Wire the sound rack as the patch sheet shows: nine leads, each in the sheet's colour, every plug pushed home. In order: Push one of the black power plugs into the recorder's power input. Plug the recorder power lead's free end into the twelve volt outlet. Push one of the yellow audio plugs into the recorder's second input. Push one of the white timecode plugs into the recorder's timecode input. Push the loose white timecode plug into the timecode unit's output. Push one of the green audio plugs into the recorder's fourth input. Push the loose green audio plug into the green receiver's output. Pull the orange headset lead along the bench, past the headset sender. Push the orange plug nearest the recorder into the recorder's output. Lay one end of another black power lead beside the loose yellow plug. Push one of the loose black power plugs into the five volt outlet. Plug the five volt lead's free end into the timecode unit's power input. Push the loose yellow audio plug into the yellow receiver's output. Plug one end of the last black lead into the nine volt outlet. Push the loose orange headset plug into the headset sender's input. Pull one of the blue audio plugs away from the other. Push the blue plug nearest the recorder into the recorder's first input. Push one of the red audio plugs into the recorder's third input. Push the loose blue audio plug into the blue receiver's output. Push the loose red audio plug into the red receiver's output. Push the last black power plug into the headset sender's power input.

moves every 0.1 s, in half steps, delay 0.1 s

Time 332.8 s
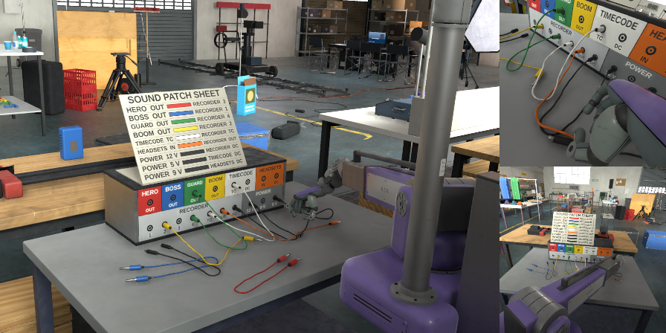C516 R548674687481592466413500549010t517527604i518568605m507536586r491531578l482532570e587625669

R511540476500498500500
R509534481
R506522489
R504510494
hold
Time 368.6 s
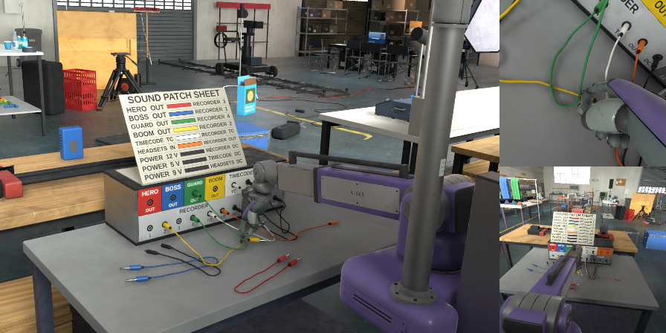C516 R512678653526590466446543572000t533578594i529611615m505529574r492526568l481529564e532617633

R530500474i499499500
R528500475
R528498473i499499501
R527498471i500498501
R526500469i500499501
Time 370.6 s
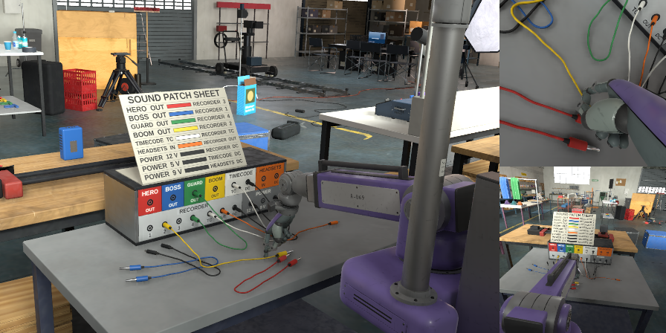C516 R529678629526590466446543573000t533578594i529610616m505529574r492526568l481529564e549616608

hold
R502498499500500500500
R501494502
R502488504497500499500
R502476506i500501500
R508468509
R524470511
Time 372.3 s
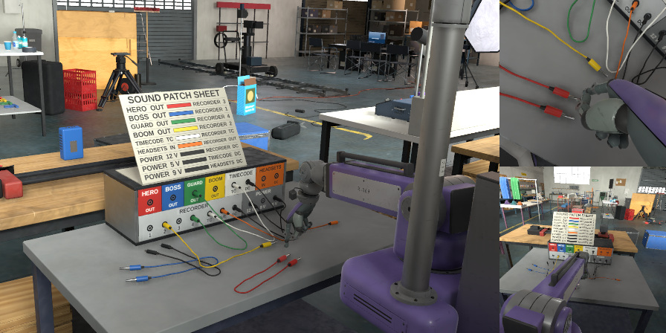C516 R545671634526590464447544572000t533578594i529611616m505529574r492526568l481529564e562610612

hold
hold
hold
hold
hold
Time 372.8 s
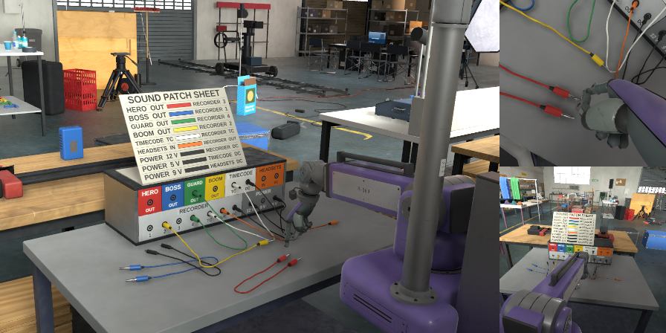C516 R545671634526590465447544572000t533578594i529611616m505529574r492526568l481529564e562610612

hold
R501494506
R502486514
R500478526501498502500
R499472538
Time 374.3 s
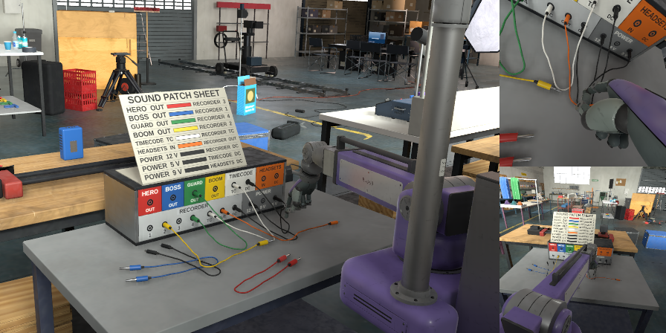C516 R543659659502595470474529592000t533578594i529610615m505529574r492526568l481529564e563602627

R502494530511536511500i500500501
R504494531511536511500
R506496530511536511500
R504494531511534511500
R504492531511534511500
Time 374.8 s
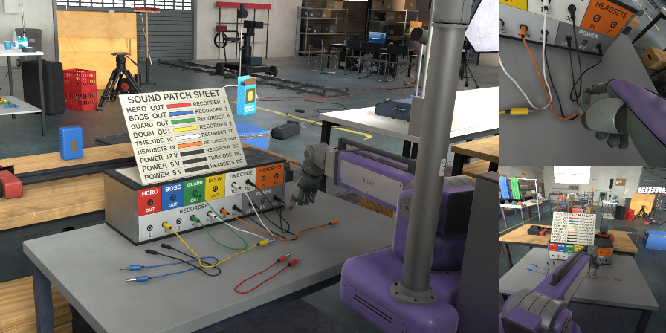C516 R543658667485597481502519598000t533578594i529611616m505529574r492526568l481529564e564603626

R505492533513536510500
R505492533513534510500
R504494529511532511500
R504494524508528509500
R502496521507522506500
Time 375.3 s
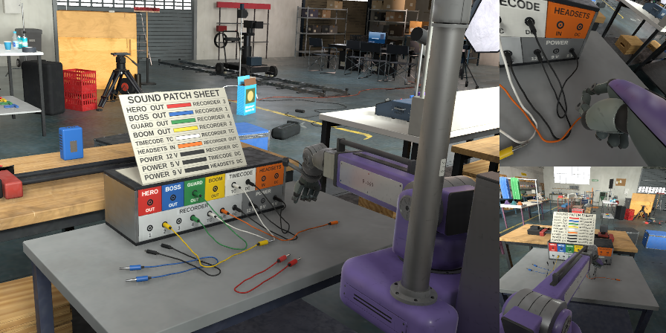C516 R543656676473596496528512595000t533578594i529610616m505529574r492526568l481529564e563604627

R502496514506516504500
R501498508503510503500
hold
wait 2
Rt500498502i499499500
Rt499483515i496498501m500501502r500500501
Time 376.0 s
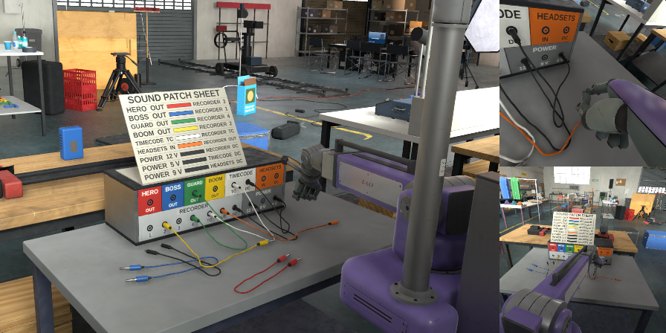C516 R543656678471596501536510593000t533578595i529610616m505529574r492526568l481529564e562604628

Rt493454528i491496502m501503506r500501502l501501501
Rt487430526i491495502m501505509r500503506l501502503
Rt487431513i492495502l501502504
Rt488452501i495497501m500504506
Rm500503504r500501502l501501502
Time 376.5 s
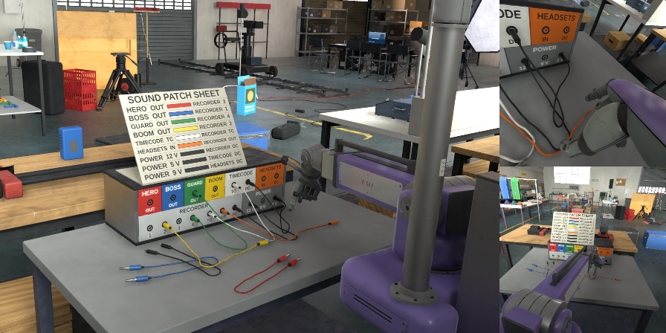C516 R543656678471596501536510593055t519499624i517604618m506534584r492529574l481530568e562604628

Rm500502503r499501502l501501502
hold
Rr499501502l501501501 B500503500
Rl501501501 B500511500
Rr500501501l501501501 B499524500
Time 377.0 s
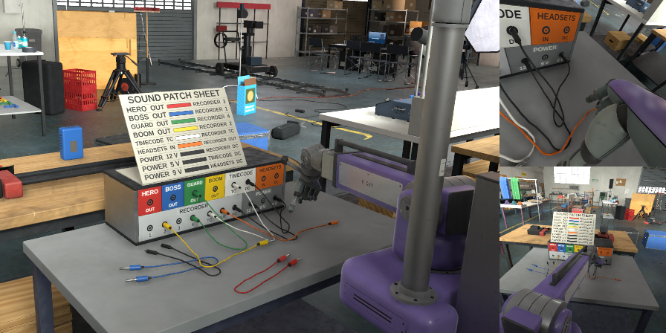C516 R542656677471596501536510593065t515490622i516604618m506536587r491530577l481532570e560604627

Rr500501501 B499536499
B499547499
B499555499
B499561500
B499564500
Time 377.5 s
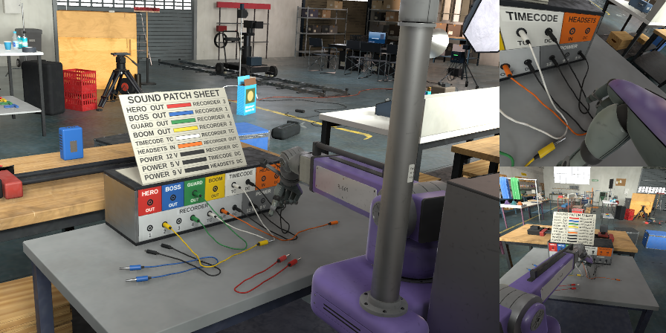C516 R520656663471596501536510593065t515490622i516604618m506536587r491531578l481532571e539604613

B499565499
B499563499
B499559499
B499551499
B499542500
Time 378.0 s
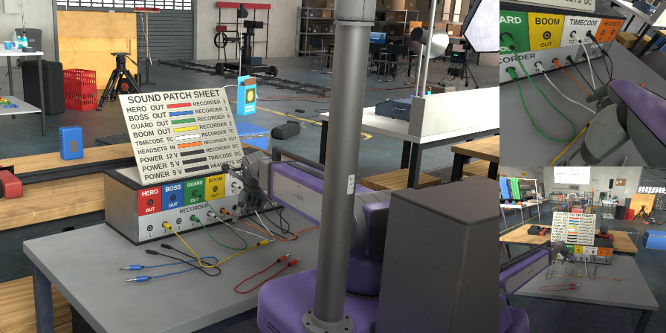C516 R494656646471596501536510593065t515490622i516604618m506536587r491531578l481532571e513604596

B499531500
B499518500
hold
hold
hold
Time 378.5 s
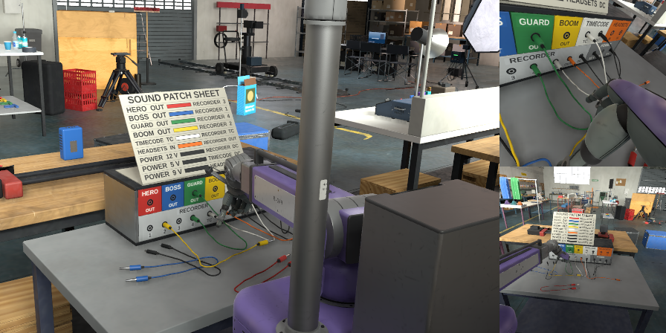C516 R487656642471596501536510593065t515490622i516604618m506536587r491531578l481532571e505604591

hold
hold
hold
R504500500500504500500t500501499i500499500
R506500499502508499500t500505499i500496501
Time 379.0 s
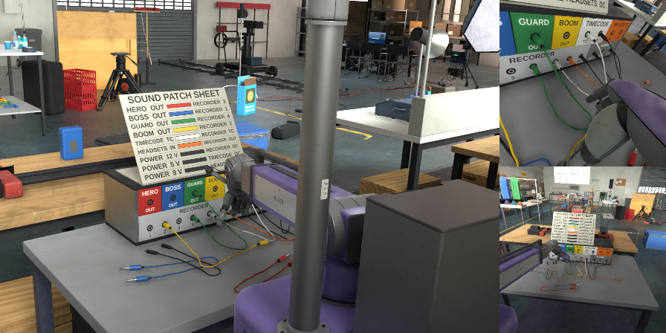C516 R487656642471596501537510592064t515490622i516603619m506536587r491531578l481532571e505604591

R509500501502516499500t500508500i499493502
R512502502502522499500t500510500i499491502
R515504504502528499500t500510500i499491502
R518504506504534498500t500510495i500490496
R519506505506538498500t500511488i500489490
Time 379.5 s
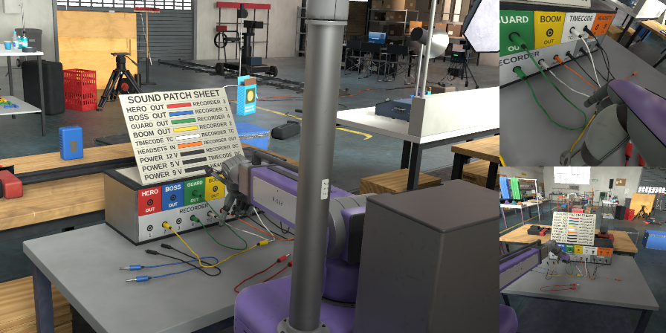C516 R490657643473596509555508583044t515504621i515590621m506536587r491531578l481532571e502605591

R519506505506540498500t500510487i501489485
R520508507504540498500t501509489i502490488
R520508507504542498500t501509493i502490493
R520508507504542498500t501509496i501490498
R522508506504542498500t501510497i501494499
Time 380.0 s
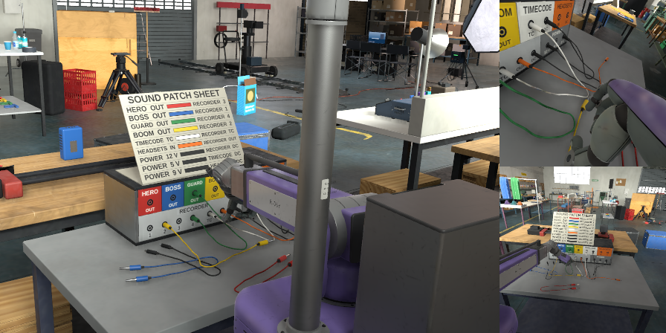C516 R495659645479595521581505559019t516520605i517573605m506536587r491531578l481532571e497608593

R522508506504540498500t501504499i501495500
R519508505506540498500t500503499
R518508506506540498500t500499500i500499500
R518510506504542498500t500502499i500496498m500500499r500500499l501500499
R518508507504542498500t500499500i499500500m500501500r500500499l501500500
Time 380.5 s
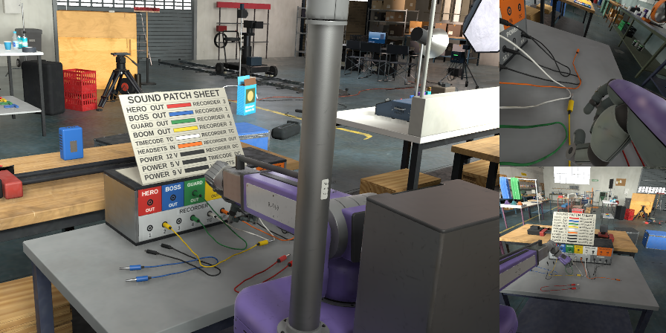C516 R500661647489594531596502527012t517525604i518568605m506536586r491531578l481532571e492612598

R519508509503540497500t500501500i500499500
R517508510503540497500i500501501m500500501r500500501
R515510511504540498500t500501500r500500501
R517512510504542498500r500501500
R520516511502542499500r500500499
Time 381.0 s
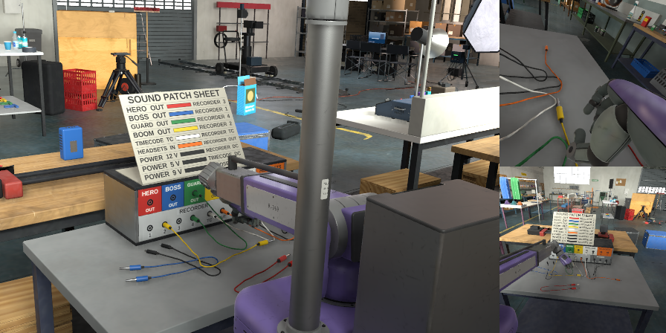C516 R505664649503593536600500491011t517527604i518568605m506536587r491531579l482532571e487615608

R523518512500540500500
R523518514500540500500
R523520514500540500500
R521522513500542500500
R519522514500542500500
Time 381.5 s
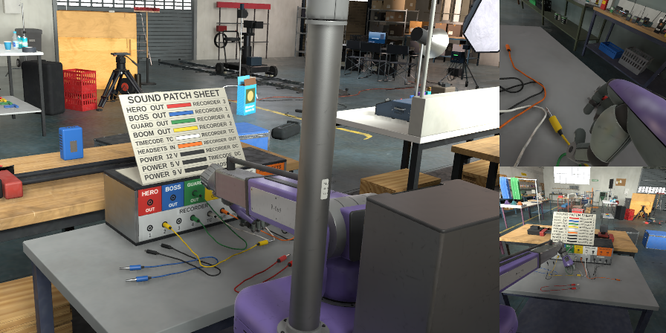C516 R510669653516593533590500456010t517527604i518568605m506536587r491531578l482532570e487620623

R517520514500542500500
R515520515502540499500
R515520515500540500500
R512518512500538500500
R510516513500532500500
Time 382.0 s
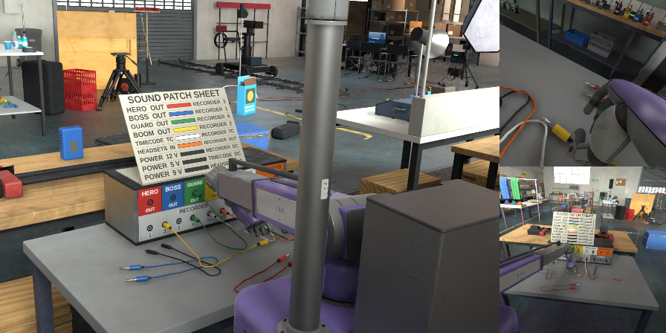C516 R514675656527593526569500428010t517527604i518568605m506536587r491531578l482532570e489625638

R509524516500520500500
R510536519500510500500
R505536517
R501524513
R500510504
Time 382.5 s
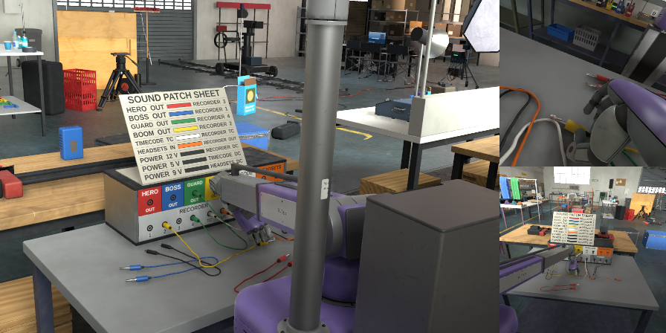C516 R516682660530593523562500421010t517527604i518568605m506536587r491531578l482532570e490632645

R501502502
hold
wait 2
R501500497
R499502498
R499506498
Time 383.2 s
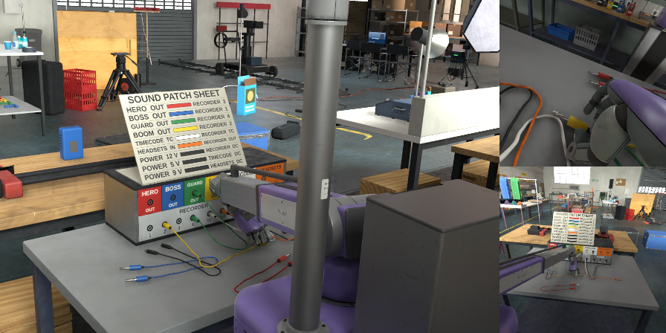C516 R515683661529593523562500421010t517527604i518568605m506536587r491531578l482532570e490633646

R499508498500498500500
R499508498
R501508497
R502508499
R502510499
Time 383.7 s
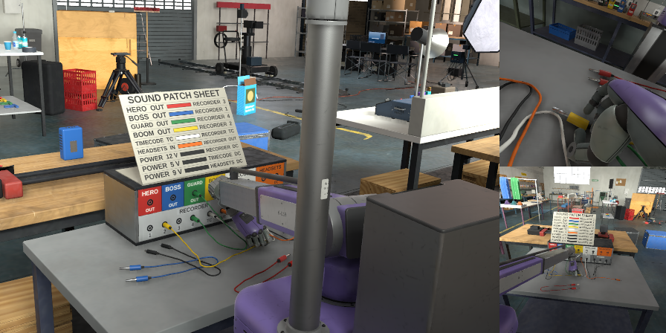C516 R515686661529593523563500422010t517527604i518568605m506536587r491531578l482532570e489635645

R502508499
R502508499
R500506500
R502498499
Ri499501501
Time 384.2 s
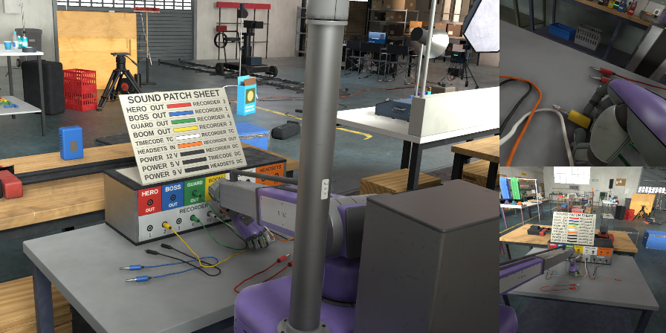C516 R515687661529593523563500422010t517527604i518568605m506536587r491531578l482532570e489636645

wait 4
Rt500502500i500499500
Rt501505500i501495499
hold
Rt500504500i500495499
Ri501496500
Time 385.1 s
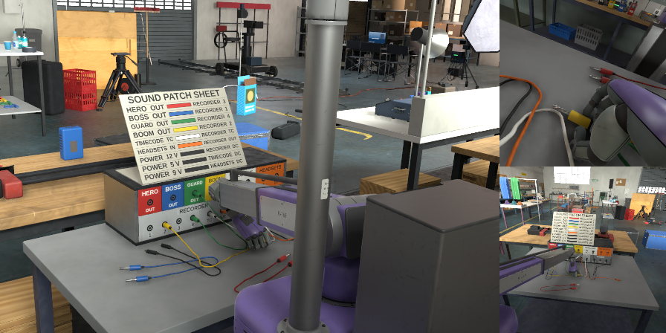C516 R515687661529593523563500422004t518531604i518564604m506536587r491531578l482532570e489636645

Ri501496500
Rt500502500i501496499
Rt500503500i499500500
Rt501501499i500498499m500500499
R502500499t501502498i501496498m500498496r500499496l501500497
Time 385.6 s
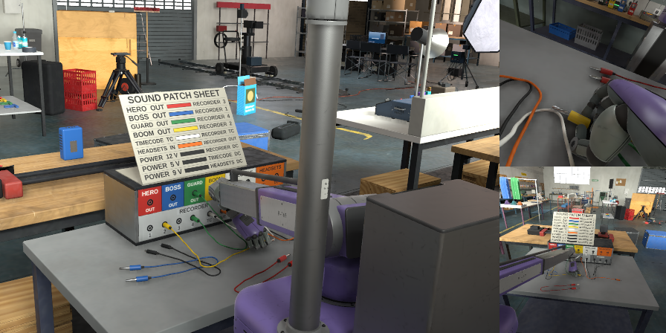C516 R515687661529593523563500422000t517533604i519561604m506536587r491531578l482532570e489636645

Rl502499496
R502500499t500504499i501495498m500498496r500499496
R500500500m500498496r500499496l502499496
R500502500m500498496r500499496l501499496
Rm500499496r500499496
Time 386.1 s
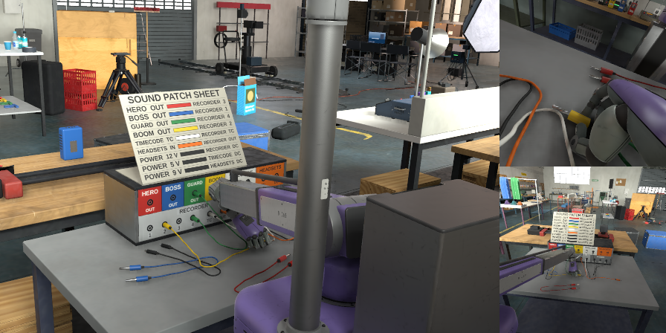C516 R515687661529593523563500422000t518534604i519559604m506533581r492530573l483530565e489636646

Rm500499496r500499496l501500497
R502500499
Rm500500497r500499496l501501498
hold
Rt499502498m500500497r500500497l500501499
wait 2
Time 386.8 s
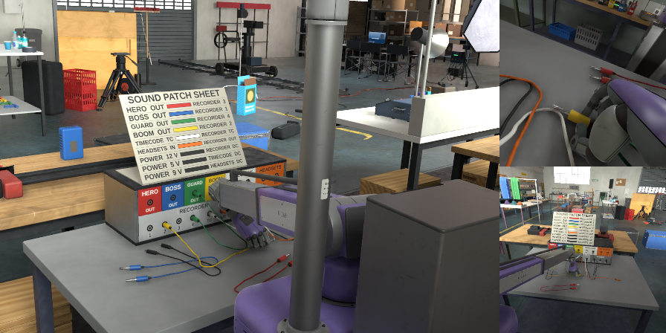C516 R515687661529593523563500422000t518535604i519560604m507532574r492529568l483531559e489636645

R504490494500498500500t500504498i501493496r500501498
R504482490500494500500t500509495i502488493m500501501l501500501
R506476489500492500500t501515491i503483488m500501500
R504474490500492500500t501516490m500500498r499500497l501500500
R505474491500492500500t502518489i502483487m500500497l500500499
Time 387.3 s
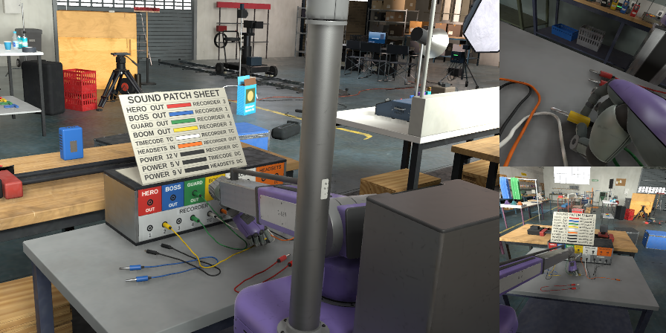C516 R516684659528593524566500424000t517535604i520558604m507533574r492529567l483531559e490633642

R503476492500490500500i503483488r500500496
R502480495500486500500m500500498r500500497l500500499
R502484495500482500500
R501484493500476500500
R502480490500472500500
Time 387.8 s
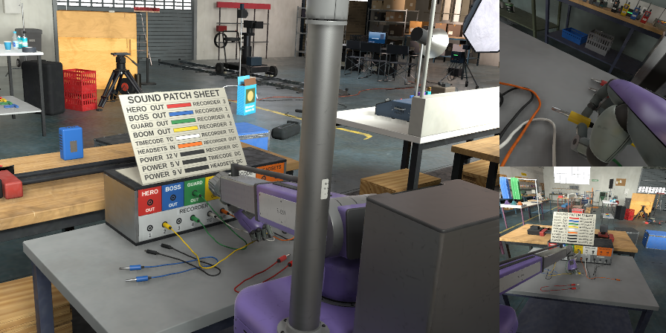C516 R516679658525593527574500433000t517535604i519558604m507533570r492529564l483531557e490628636

R502476488502468499500
R503474488502464499500
R502472488500464500500
R501470491500466500500
R498470494500464500500
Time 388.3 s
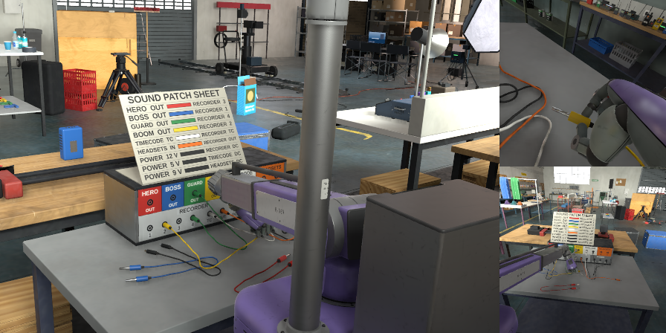C516 R516673656516593533590500457000t517535605i519558604m507533570r492529564l483531557e491623624

R497470497500464500500
R496472500501464502500t503518488i504484489l501500500
R494474501501466502500
R491476504501466502500
R491478508499464503500
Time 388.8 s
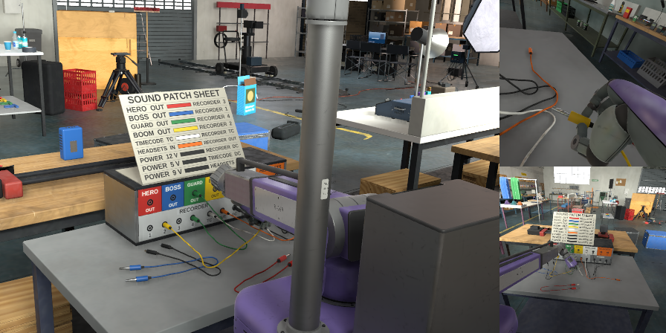C516 R514667656505593537599500487000t517535604i519558604m507533570r492529564l483531557e494617614

R488476512500464504500
R486474513500466504500
R482476514500466504500
R479480518499464503500
R478480520500464504500
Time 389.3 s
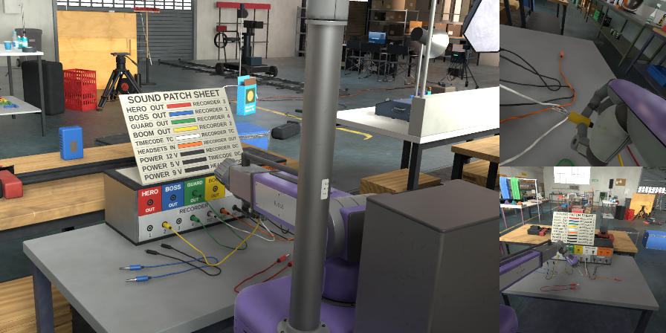C516 R509661659491593535598503517000t517535605i519558604m507533570r492529564l483531556e498611610

R478478520500464504500
R478480520500464504500
R479482522500466504500
R478484525500468504500
R475486528499470503500
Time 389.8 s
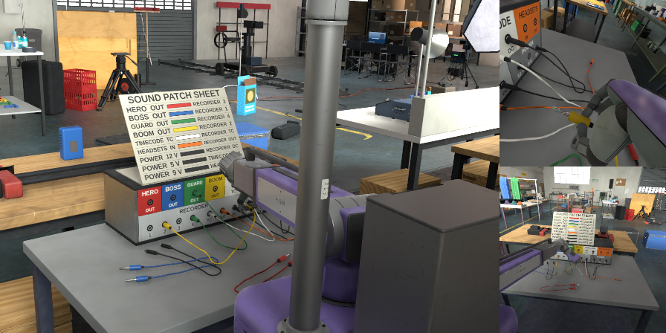C516 R503657665478593529588506546000t517535605i519558604m507533570r492529564l483531556e501607611

R464488539497476503500
R455490552497482503500t503518487i504484490
R451492558499486503500
R455494554498486501500
R462496544498488501500
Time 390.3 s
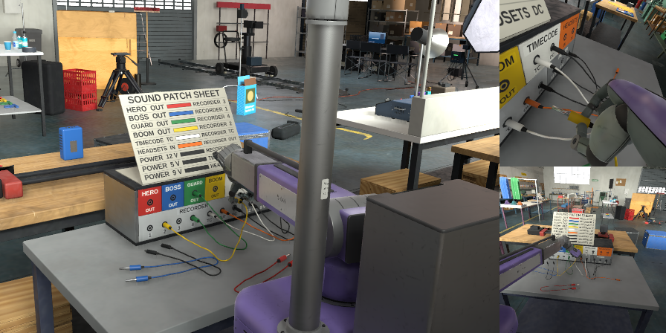C516 R492655676472593522579509561000t517536604i519558604m507533570r492529564l483531556e496605623

R471498534501492502500
R478496529501496502500
R481496526
R483496522
R487496516
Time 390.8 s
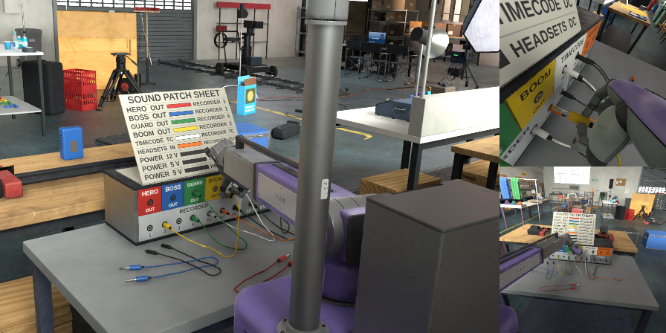C516 R485654685470594520575510565000t517536605i519558604m507533570r492529564l483531556e491605631

R493496509
hold
hold
hold
hold
R500496500503502501500
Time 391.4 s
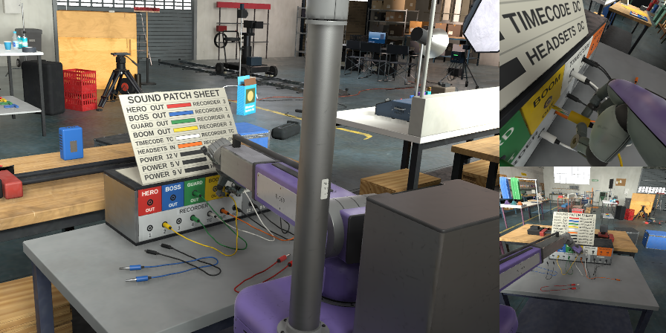C516 R483654687470593520575510565000t517536605i519558604m507533570r492529564l483531556e490604633

R499494503503502503500
R497494503503502503500
R499494503
R499496503
R499498503
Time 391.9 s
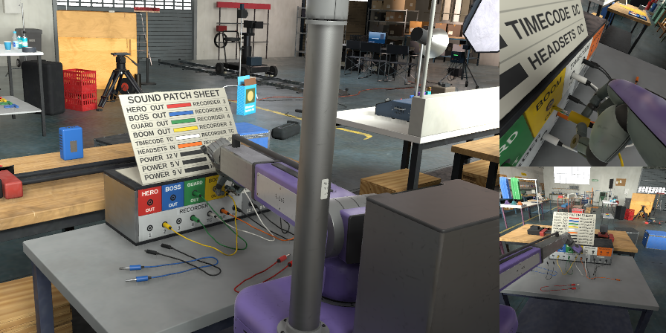C516 R482654688469593522576510564000t517536605i519558604m507533570r492529564l483531556e489604633

R498498505
hold
R497496503
R497496503
R497496503
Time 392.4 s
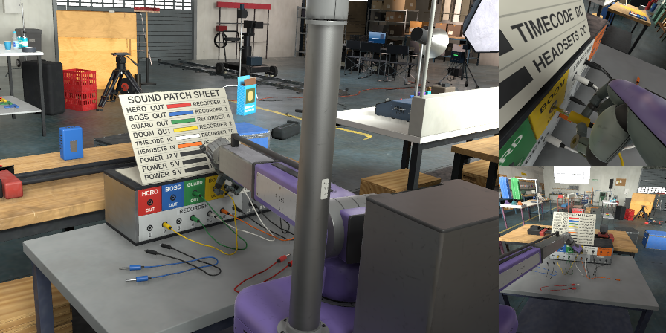C516 R481653689469593522576510564000t517536605i519558604m507533570r492529564l483531556e488604634

R497496503t502518486i503484490
R495498504
R494498507
R494498507
R493498505
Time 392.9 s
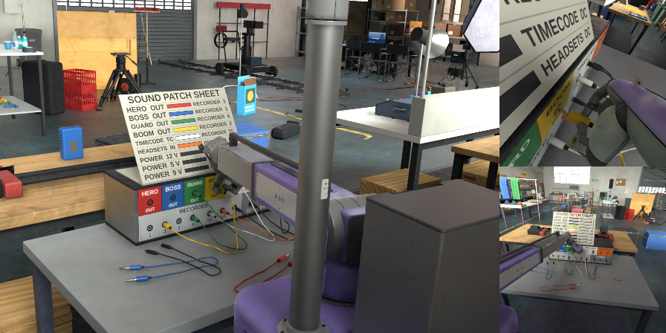C516 R480653691469593522576510564000t517536604i520559604m507533570r492529564l483531556e487604636

R492498506
R503498497
hold
hold
hold
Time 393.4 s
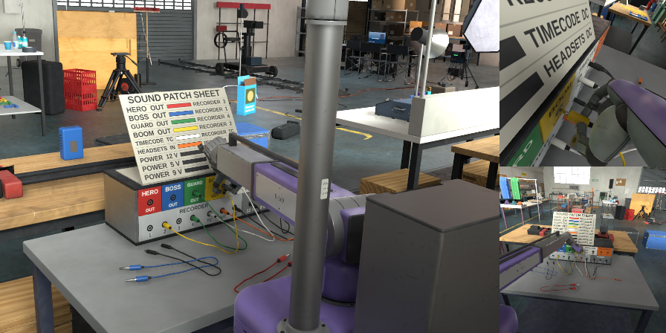C516 R480653691469593522576510564000t518536605i520559605m507533570r492529564l483531556e487604636

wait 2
R499498498t502519484i503482488
R498498501
R494498502
R493498505
R492498508
R494496507
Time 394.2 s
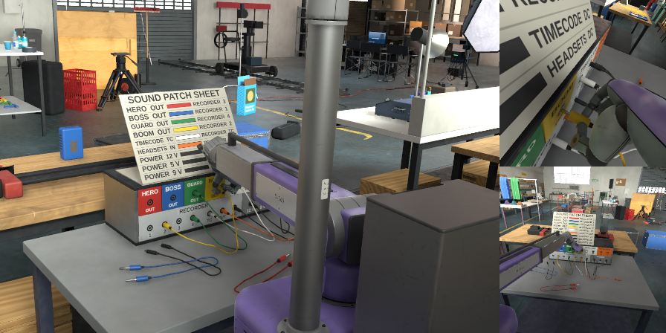C516 R479654691469593522576510564000t518536604i519559604m507533570r492529564l483531556e486604637

R494496507
R493496509
R491498510
R489498511
R488498514501500502500
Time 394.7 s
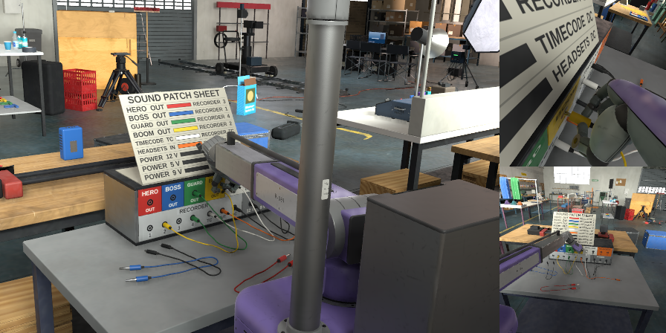C516 R478653693469593522576510564000t516537604i519559604m507533570r492529564l483531556e485604638

R488498514
R489500511
R489500511
R491498510
hold
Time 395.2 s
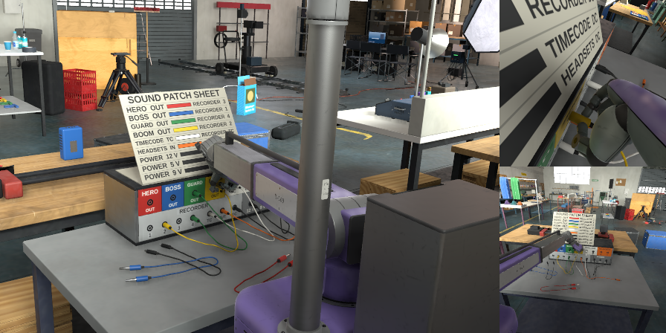C516 R477653695469592522576510564000t516537604i519559604m507533570r492529564l483531556e484604640

hold
R497498503
R498498501t503515488i503486491
R498498501t501506496i501495497
Rt499500500i500501500r500500499
Rt499499500r500500499
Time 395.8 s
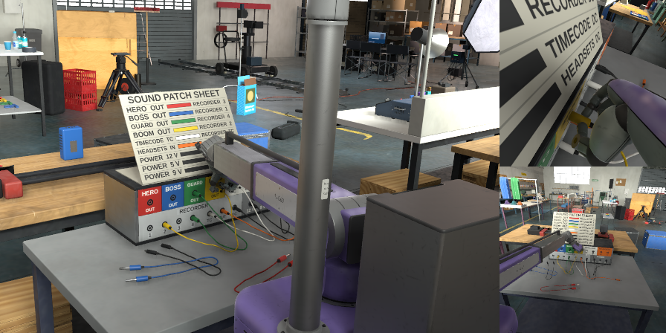C516 R477653694469592523576510564000t516537604i519560605m507533570r492529564l483531556e484604639

Rt500499500r499500500
Rt500498500i500500499r499500500
Rt501496500i500502500r500501500
Rt501493499i499506500m500500504r500500503l500499504
Rt501492499i498508501m500501505r500501505l500500505
